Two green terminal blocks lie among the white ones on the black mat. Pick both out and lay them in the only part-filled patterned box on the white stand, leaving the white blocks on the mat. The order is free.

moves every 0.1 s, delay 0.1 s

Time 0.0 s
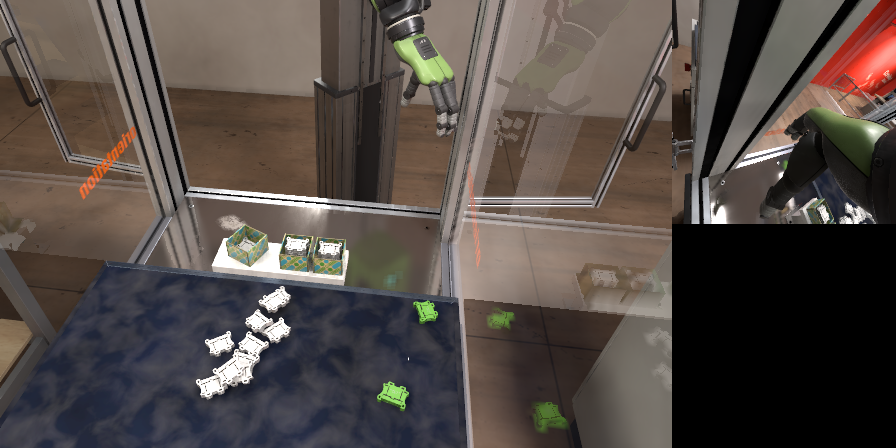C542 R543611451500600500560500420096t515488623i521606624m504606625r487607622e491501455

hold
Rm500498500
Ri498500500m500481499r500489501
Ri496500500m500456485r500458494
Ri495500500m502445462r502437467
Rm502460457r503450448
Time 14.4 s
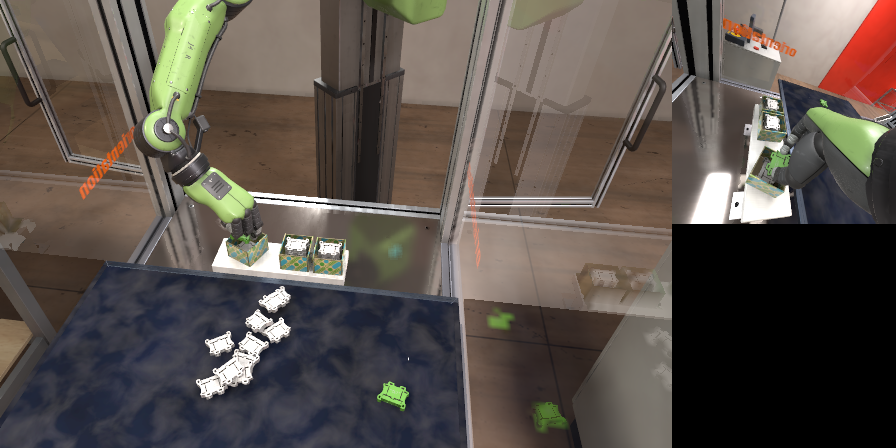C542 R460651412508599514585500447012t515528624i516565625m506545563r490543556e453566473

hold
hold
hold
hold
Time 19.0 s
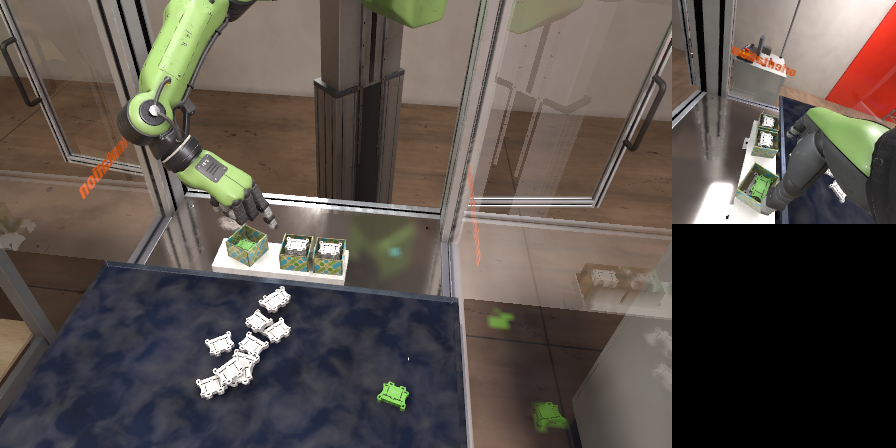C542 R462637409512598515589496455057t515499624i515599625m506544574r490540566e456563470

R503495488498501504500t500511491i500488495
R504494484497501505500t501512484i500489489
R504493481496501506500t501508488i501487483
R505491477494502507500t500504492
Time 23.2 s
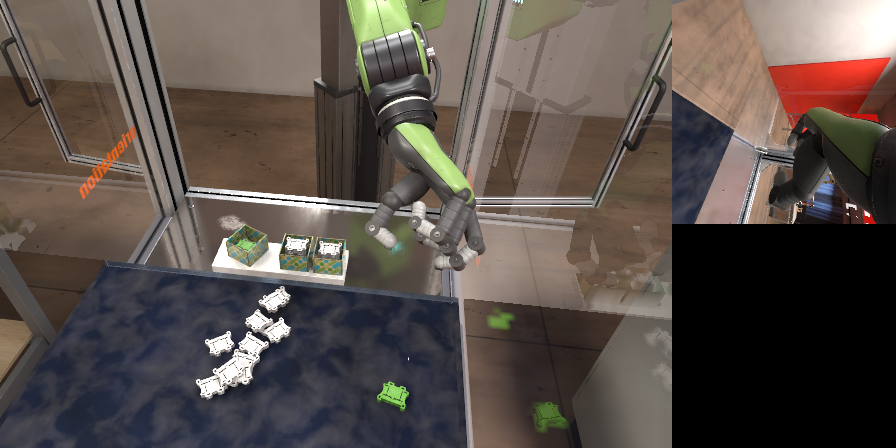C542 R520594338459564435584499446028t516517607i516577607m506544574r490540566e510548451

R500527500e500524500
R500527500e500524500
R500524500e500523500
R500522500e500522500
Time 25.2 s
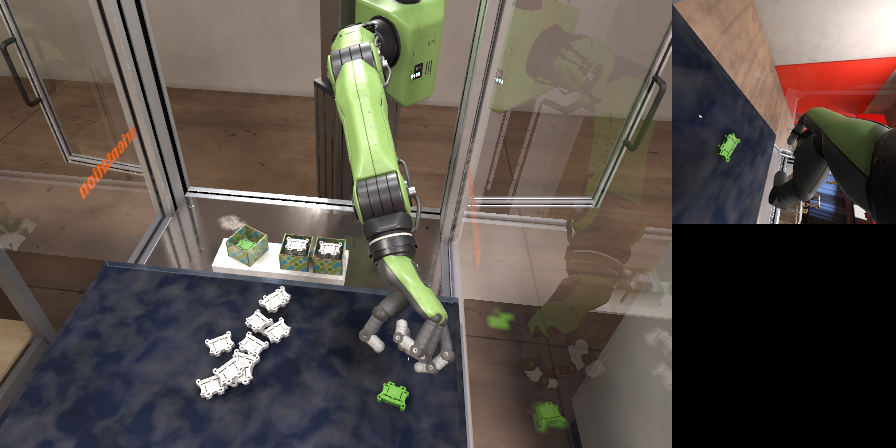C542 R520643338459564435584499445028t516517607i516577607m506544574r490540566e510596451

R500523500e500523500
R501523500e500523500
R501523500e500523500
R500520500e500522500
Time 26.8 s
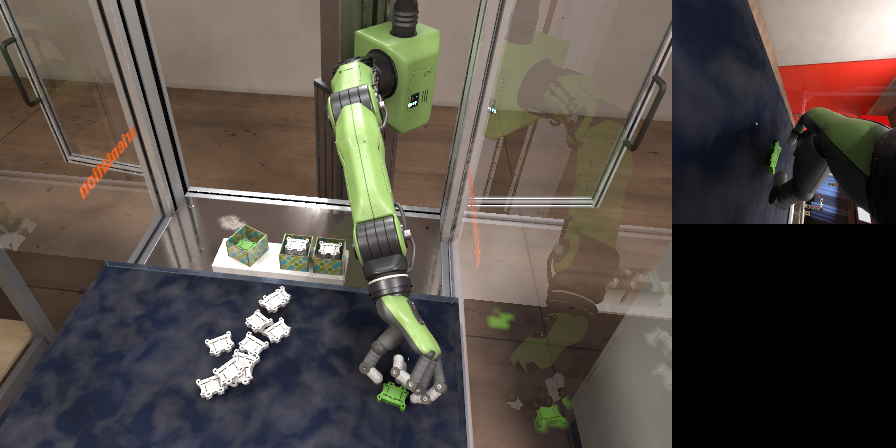C542 R521661338459564435584499446028t516517607i516577607m506544574r490540566e510612451

R501507501
R501506501500500501500
R501505500
R500504500
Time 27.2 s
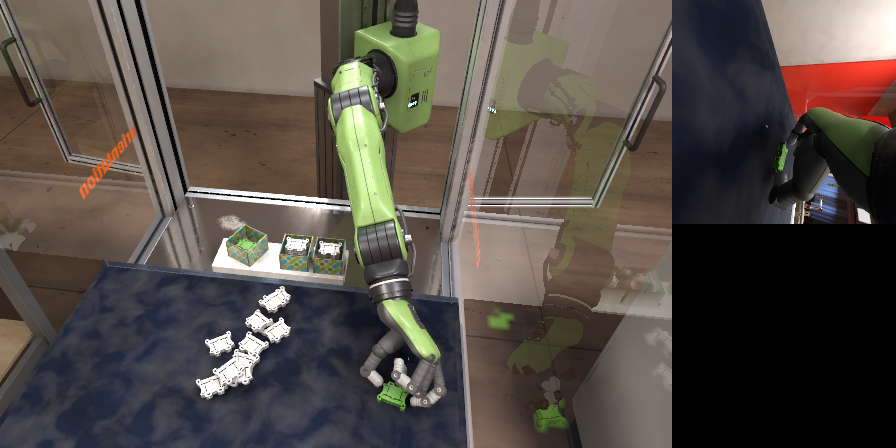C542 R521664338459563435584500446028t516517607i516577607m506544574r490540566e510613451

R500503500
R500502500
R500502500501500500500
hold
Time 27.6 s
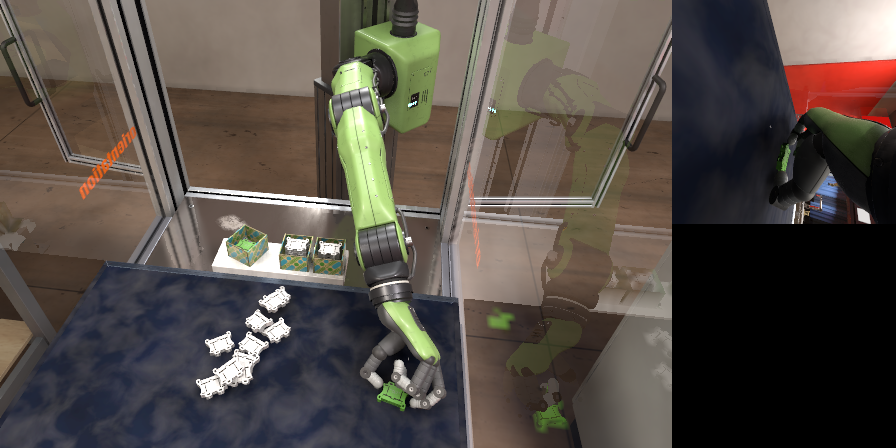C542 R521665338458564435584500446028t515517607i516577607m506544574r490540566e511613451

hold
hold
R499502499t502505500i501496501
hold
R499502499500500500500i501495500
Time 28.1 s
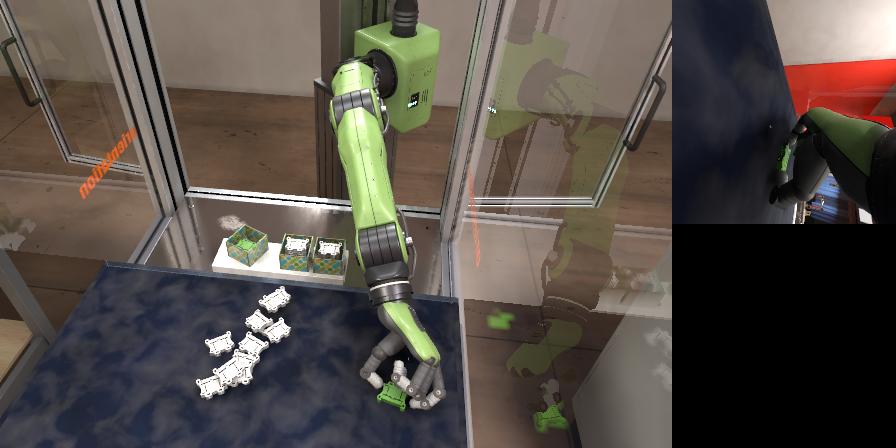C542 R521665338458564435584501446025t516519607i516575608m506544574r490540566e511614451

Rt501503500i501495500
Ri501495500
Ri501495500
Rt500498499i500498499
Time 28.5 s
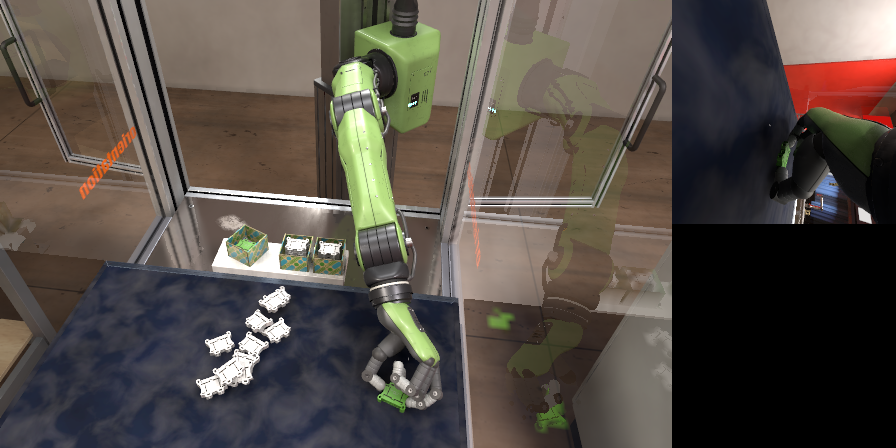C542 R521664338458564435584500446020t516522607i517571608m506544574r490540566e511614450

Rt500501499i500497498m500500497r500500497
hold
Rt501504499i501496499m500500497r500500497
Rt501503500m500500497r500500497
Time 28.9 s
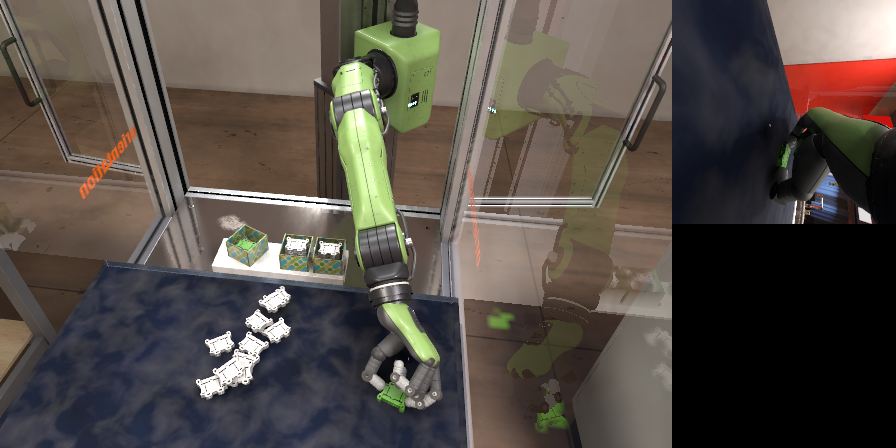C542 R521665338458564435584500446019t516522606i517570607m506544571r490540564e511614450

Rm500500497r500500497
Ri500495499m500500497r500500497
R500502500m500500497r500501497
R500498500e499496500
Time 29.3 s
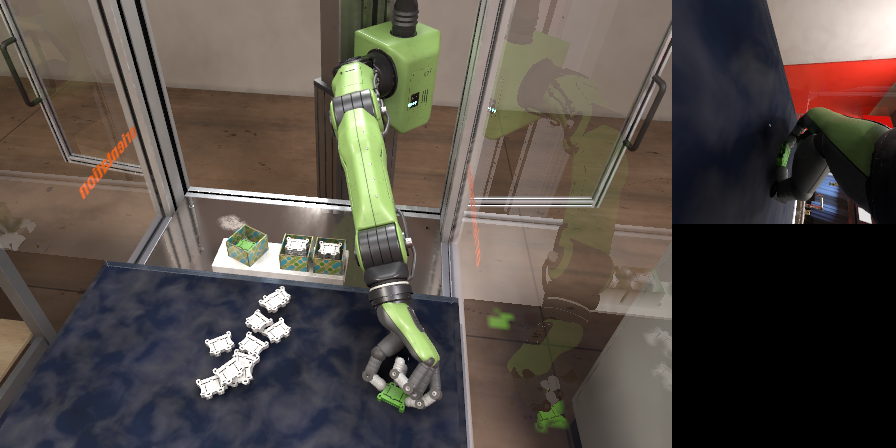C542 R521665338458564435584501446018t516523606i517570607m506544568r490540560e511614450

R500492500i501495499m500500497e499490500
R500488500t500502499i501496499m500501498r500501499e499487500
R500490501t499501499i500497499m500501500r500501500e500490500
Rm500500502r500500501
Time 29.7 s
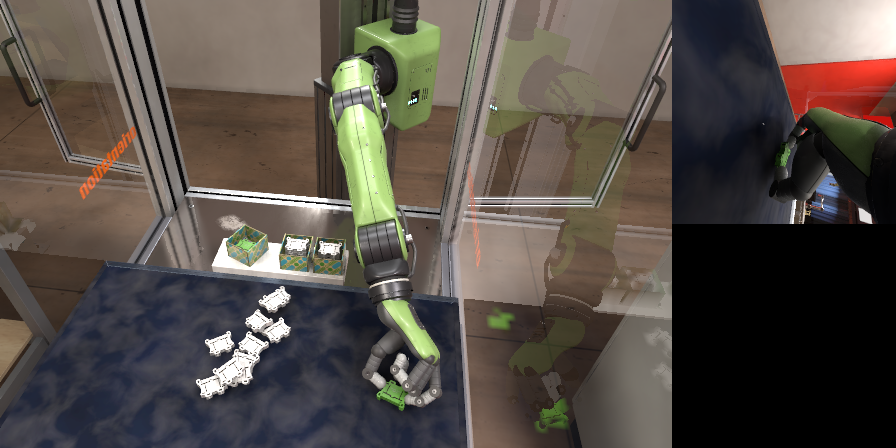C542 R521661338458564435584501446019t517523607i517569608m506544565r490542558e511610451

Rt499502499i500497499r500500502
Rt500502499m500499502
hold
hold
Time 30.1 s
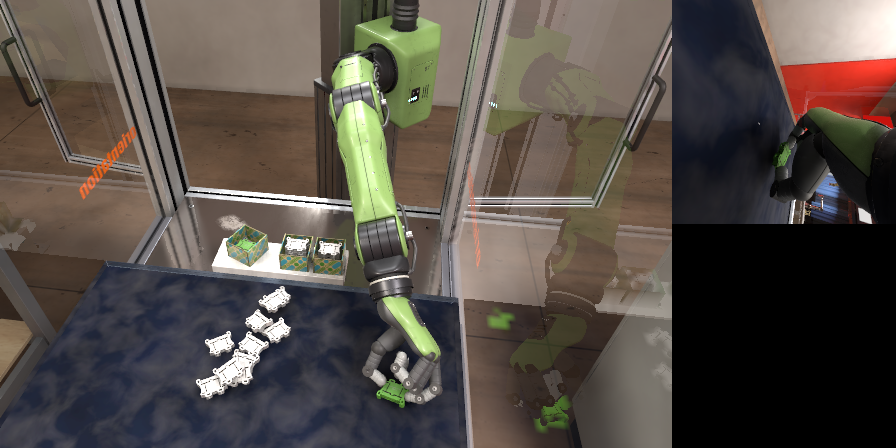C542 R521661338458564436584501446018t517523607i517569608m506544567r490542560e511610451

hold
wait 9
R500499500
R500496500e500496500
R500492500e500492500
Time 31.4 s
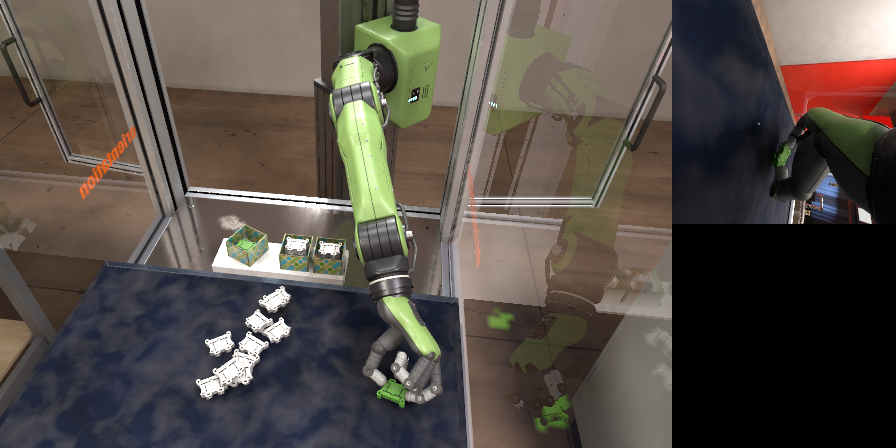C542 R521661338458564435584501446018t517523607i517569608m506544568r490542560e511610451

R500489500e500488500
R501486501e500486500
R501483500e500482500
R500479500e500479500
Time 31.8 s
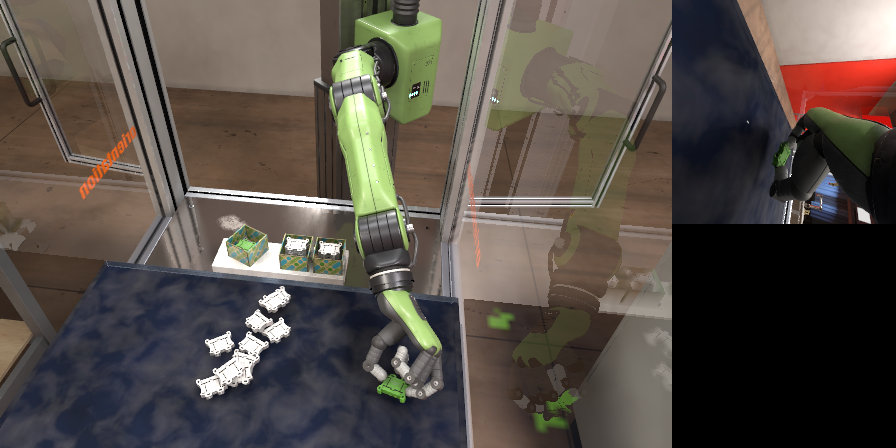C542 R521656338458564435584501446018t517523607i517569608m506544568r490542560e511604451

R500476500e500477500
R500474501e499476501
R500474501e499476501
R500474500e499476500
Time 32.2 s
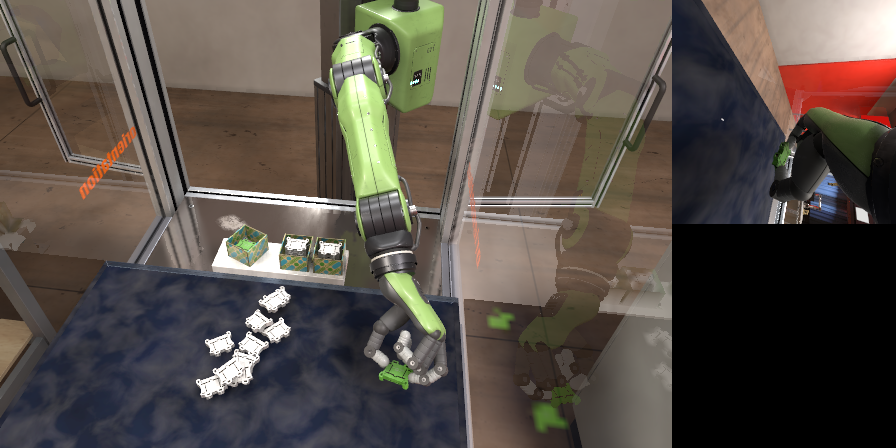C542 R521646338458564435584501446018t517523607i517569608m506544568r490542560e511594451

R500474500e500476500
R501476500e500476500
R501476501e500476500
R500477501e500476500
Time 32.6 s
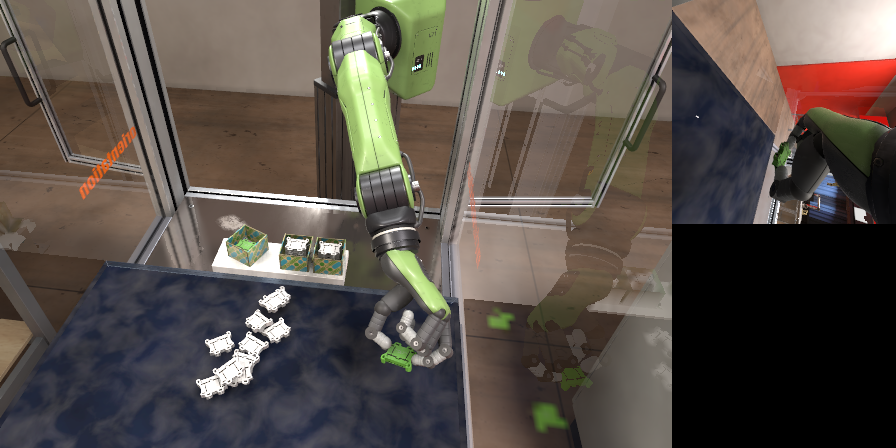C542 R521636338458564435584501446018t517523607i517569608m506544568r490542560e511585451

R500475500e499476500
R500475500e500476500
R501475500e500476500
R500476501e500476500
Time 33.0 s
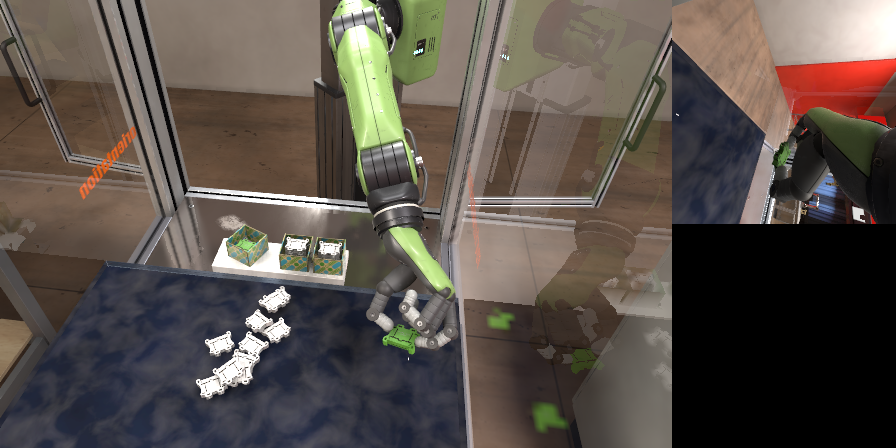C542 R521626338458564435584501446018t517523607i517569608m506544568r490542560e511574451

R500475501e499476500
R500477500e500476500
R500476500e500477500
R501476500e500476500
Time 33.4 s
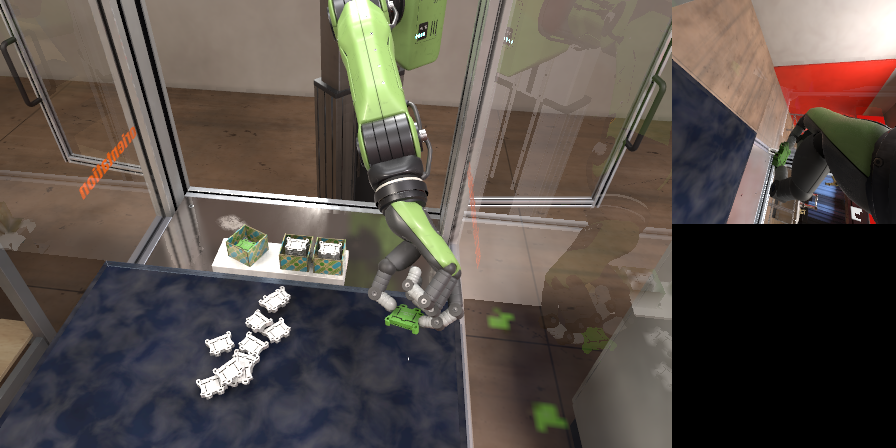C542 R521616338458564435584501446018t517523607i517569608m506544568r490542560e511565451

R500474500e499475500
R500476501e500476500
R500476501e500476500
R500476501e500476500
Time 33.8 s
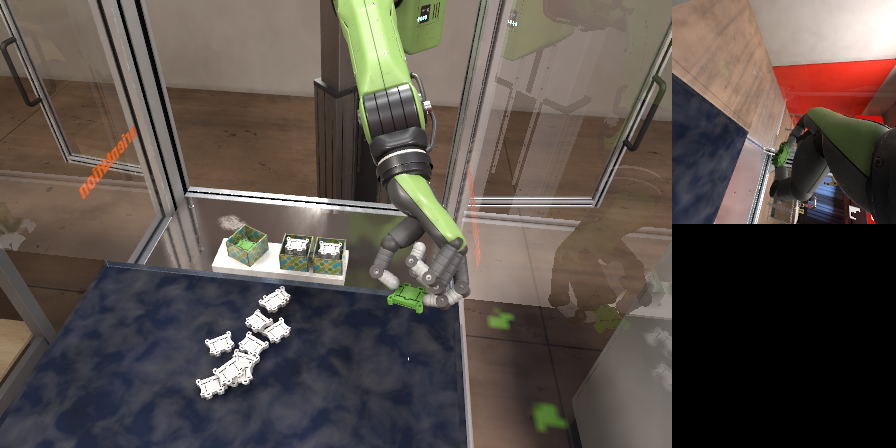C542 R521606338458564435584501446018t517523607i517569608m506544568r490542560e511554451

R500475500e500476500
R500475500e500476500
R501476500e500476500
R501476501e500476500
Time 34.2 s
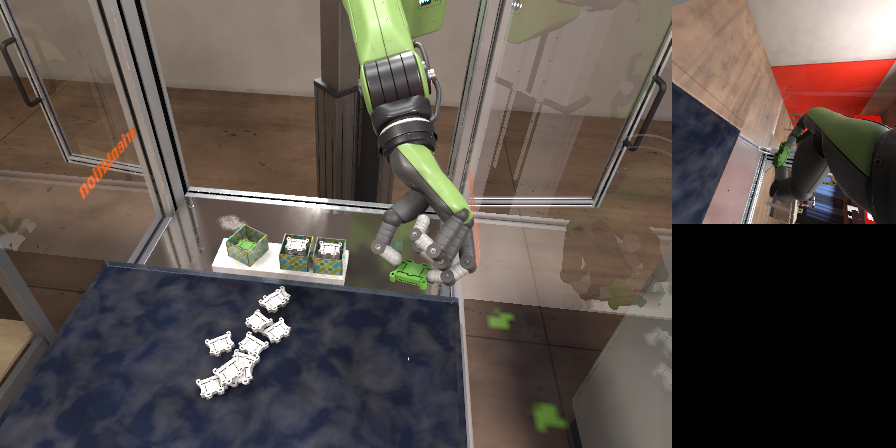C542 R520596338458564435584501446018t517523607i517569608m506544568r490542560e511545451

R501475501e500476500
R500476500e500476500
R500476500e500477500
R500476500e500476500
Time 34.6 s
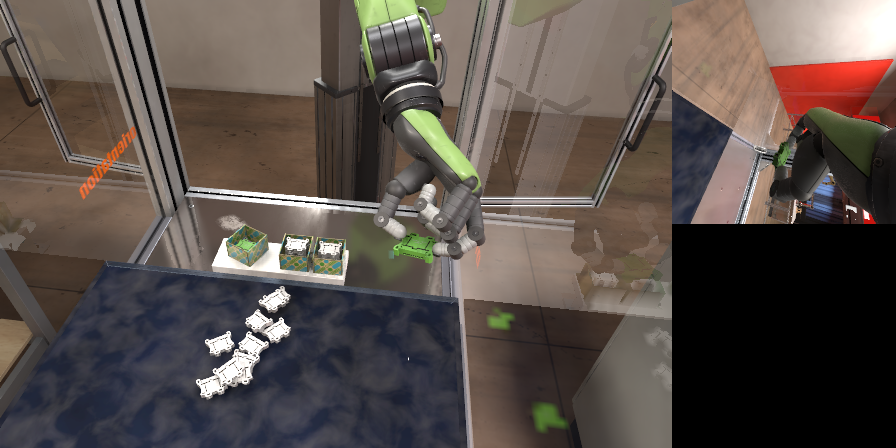C542 R521586338458564435584501446018t517523607i517569608m506544568r490542560e511535451

R500474500e499476500
R500476501e500476500
R500476501e499476500
R500476501e500476500
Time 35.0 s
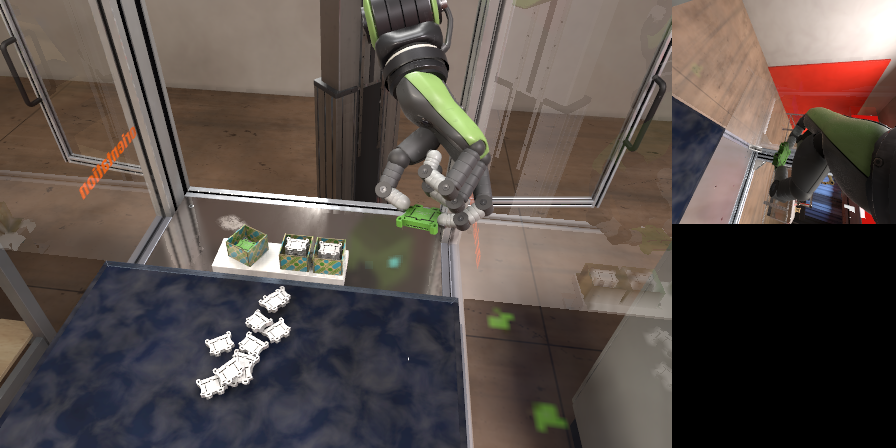C542 R521576338458564435584501446018t517523607i517569608m506544568r490542560e511525451

R500475500e500476500
R501477500e500477500
R501480500e501478500
R501484500e501481500
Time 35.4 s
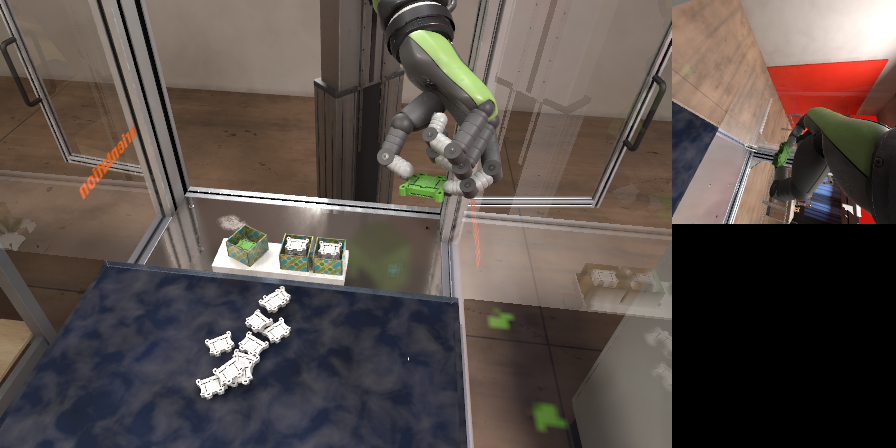C542 R521566338458564435584501446018t517523607i517569608m506544568r490542560e511515451

R500487500e500485500
R500491500e500490500
R500494500e500494500
hold
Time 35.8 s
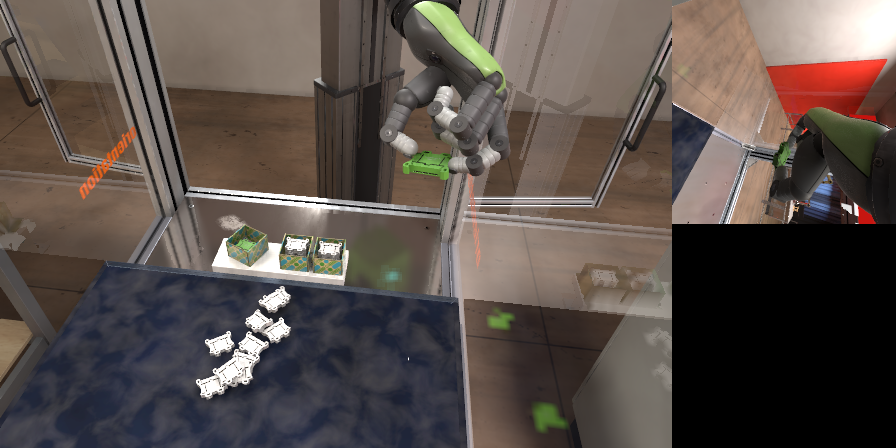C542 R521562338458564436584501446018t517523607i517569608m506544568r490542560e511510450

hold
R499499500
R497500500
R494501500500501500500
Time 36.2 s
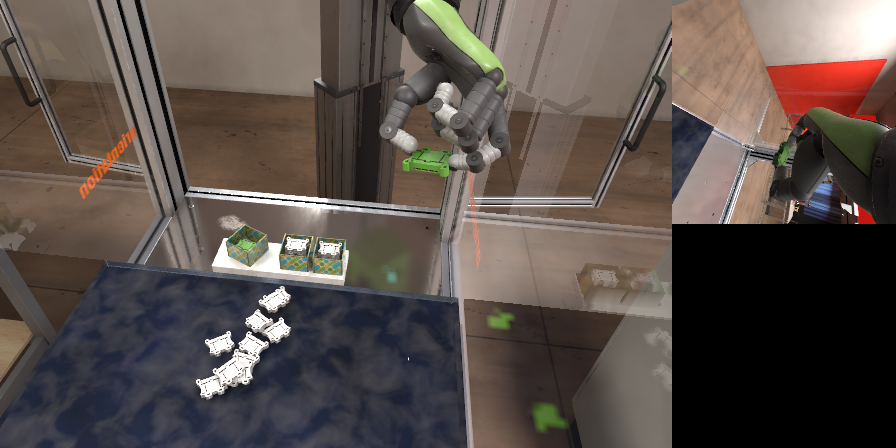C542 R520561338458564436584501446018t517523607i517569608m506544568r490542560e511510451

R489503501
R484504502501501501500
R479506503501501501500
R475509504502502501500
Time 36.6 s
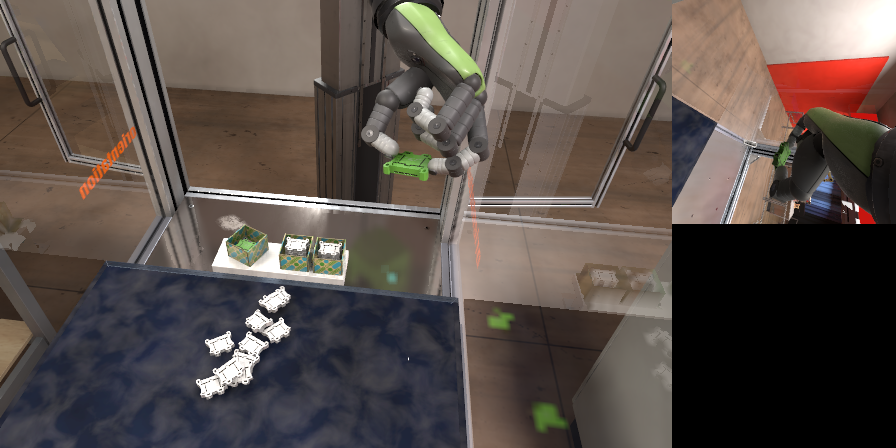C542 R514563339456564437583502445018t517523607i517569608m506544568r490542560e507510451

R470511505502502501500
R466511506502502501500
R463513508502502501500
R461516510503502501500
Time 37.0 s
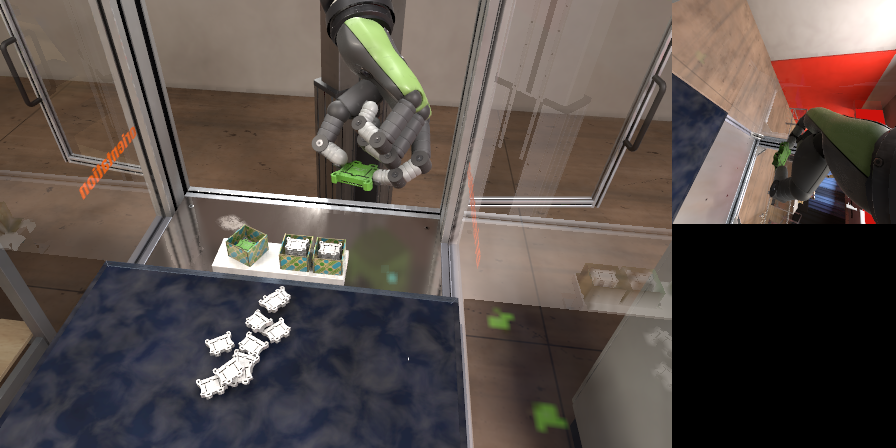C542 R501568341454565440582505442018t517523607i517569608m506544568r490542560e499511452

R460518511504502501500
R459519512504503501500
R458522515504503500500
R458524518504502500500
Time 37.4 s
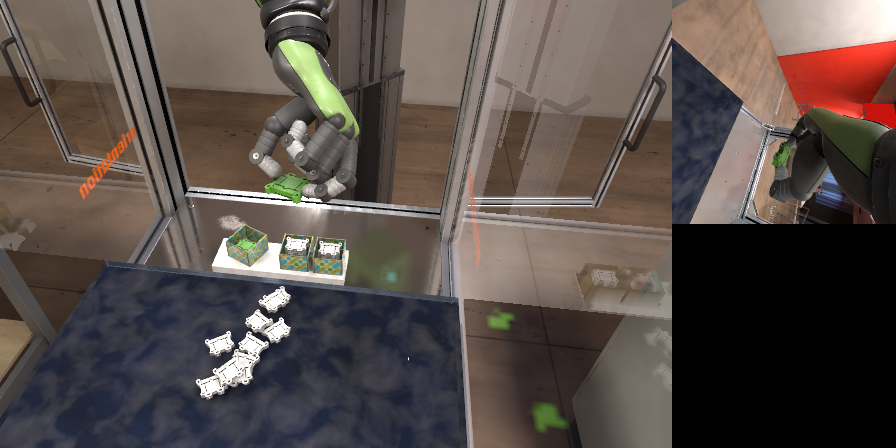C542 R484576347451568445580508440018t517523607i517569608m506544568r490542560e488513454

R459527521504502500500
R461530523504502500500
R463531525504501499500
R465533527505501499500
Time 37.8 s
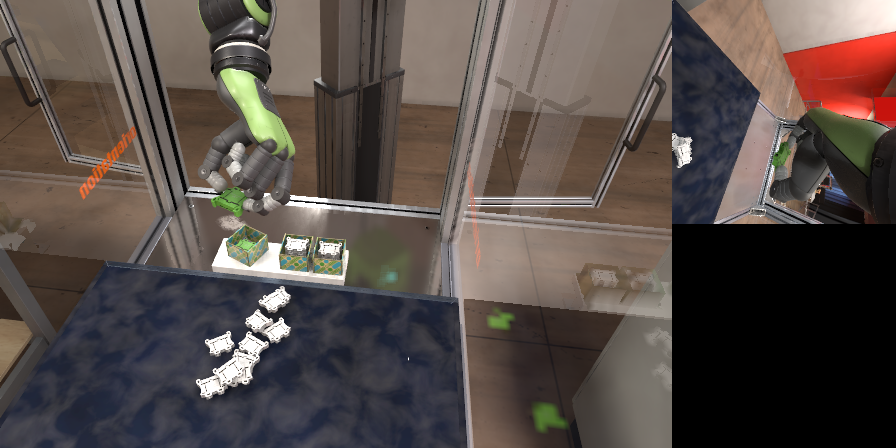C542 R467588356451571450578511439018t517523607i517569608m506544568r490542560e476517458

R468534529505501498500
R472535530505501498500
R476536532504500498500
R480537533504499497500
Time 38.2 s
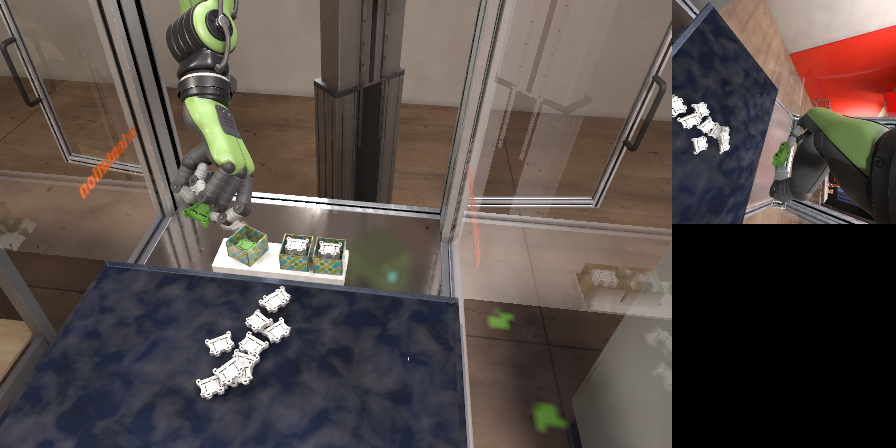C542 R455603369452575455578513439018t517523607i517569608m506544568r490542560e464523464

R483537533504499497500
R486535531504499496500
R490535531503499496500
R494535532503499496500
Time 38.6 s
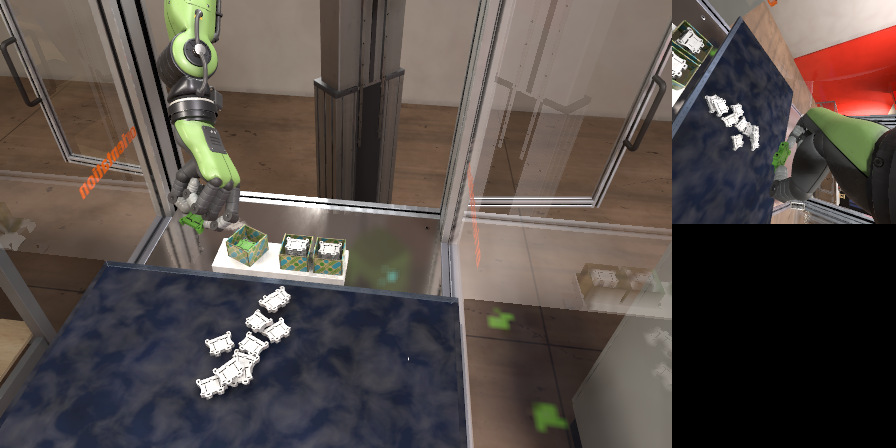C542 R449618382457580458580512441018t517523607i517569608m506544568r490542560e454532472

R498533532503499496500
R501532531502498496500
R504530528502498495500
R505528526502498495500
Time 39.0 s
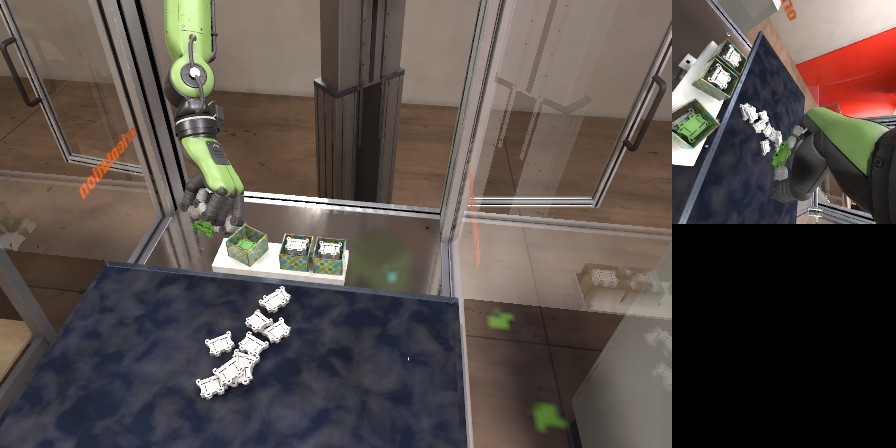C542 R450632394463584460582509443018t517523607i517569608m506544568r490542560e448540480

R507525524501498495500
R509522522501498496500
R510520521501499496500
R510517519501499497500
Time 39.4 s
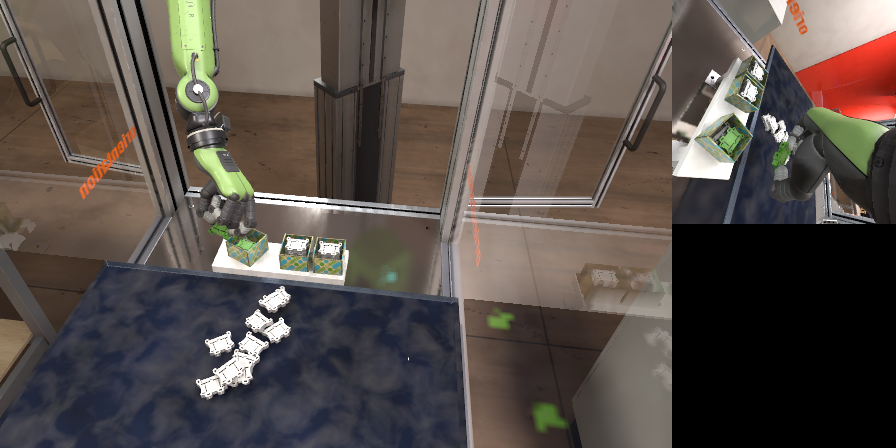C542 R453642404469587460584505445018t517523607i517569608m506544568r490542560e444548486

R510515517500499497500
R509513514500498497500
R507511511500499497500
R506508509500499498500
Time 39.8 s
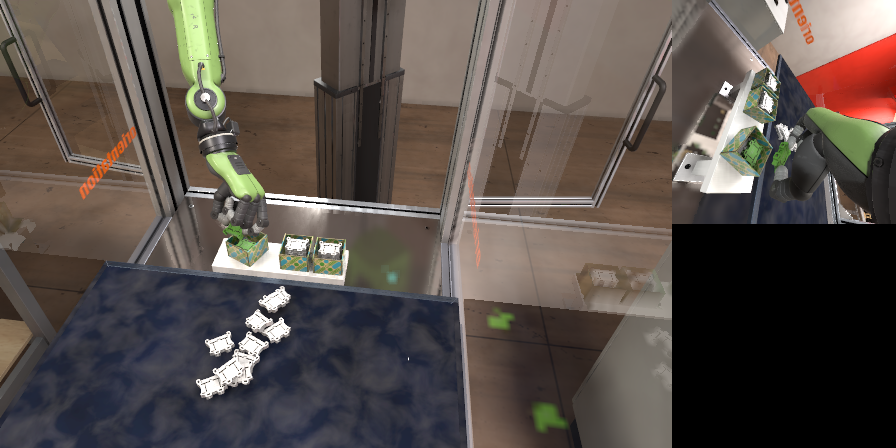C542 R457648410474588460585501447018t517523607i517569608m506544568r490542560e443553491

R505505506
R504503504500499499500
R502502502
hold
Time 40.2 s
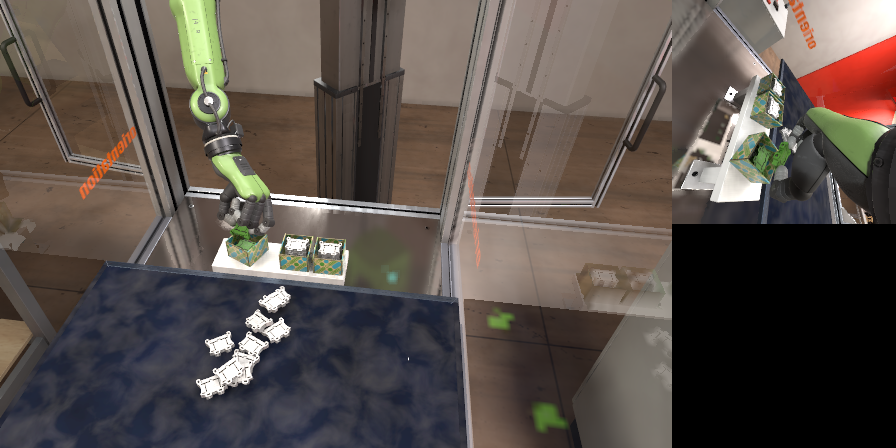C542 R459649411475588459585500448018t517523607i517569608m506544568r490542560e442555492

hold
hold
R500502500e500502499
R500508500e500507499
R500513500e500513499
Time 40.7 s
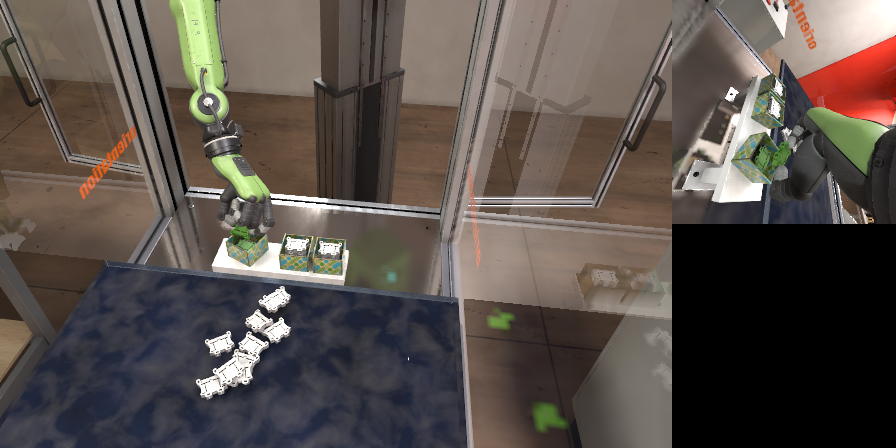C542 R458651412475588460585500448018t517523607i517569608m506544568r490542560e442556492

R500514499e500514500
R500508499
hold
hold
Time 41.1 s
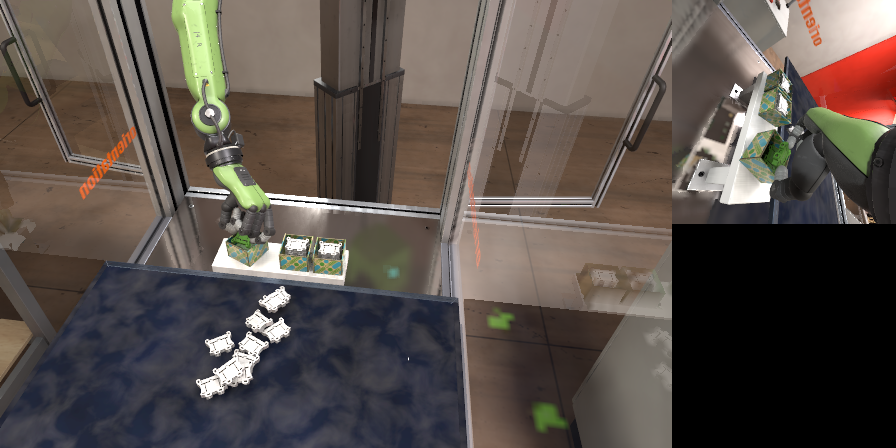C542 R458654411475588460585500448018t517523607i517569608m506544568r490542560e442560492

hold
hold
Rt499501499
Ri500499500
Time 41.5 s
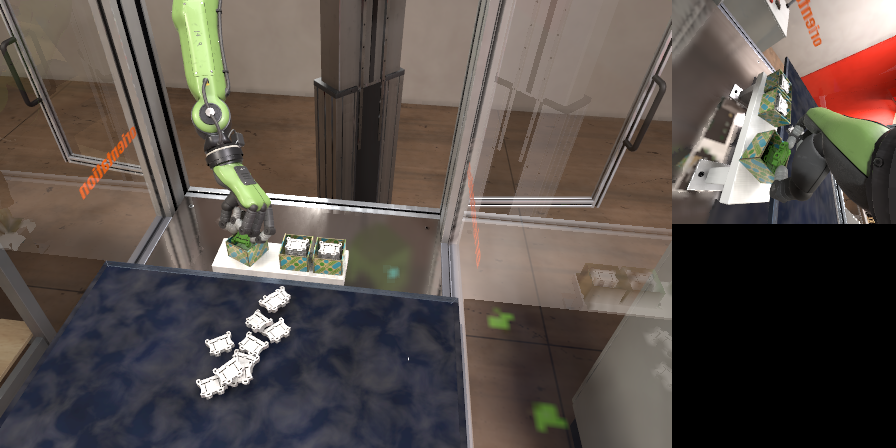C542 R458654411475588460585500448018t517523607i517569608m506544568r490542560e442560492

Rt500499500i500501500
Rt500498500i500502500
Rt500496501i500503500
Rt499495500i499506500m500500501r500500501
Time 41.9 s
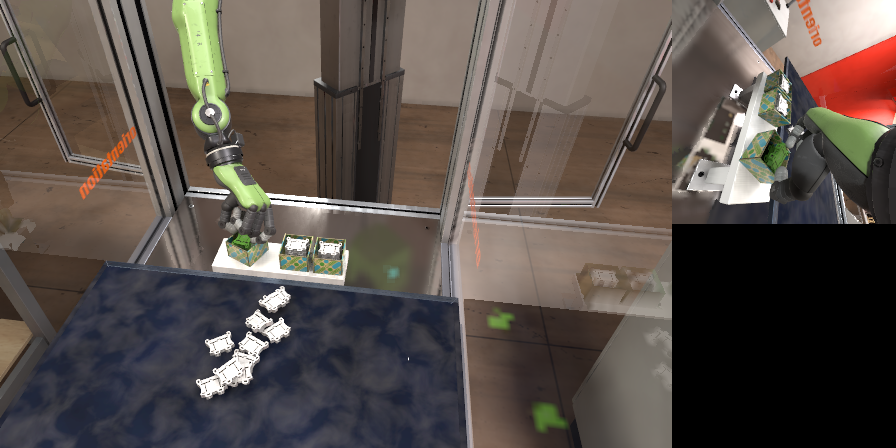C542 R458654411475588460585500448021t517521607i517571608m506544568r490542560e442560492

Rm500500504r500499503
Rm500500505r500499504
Rm500500504r500499504
Rm500500503r500499503
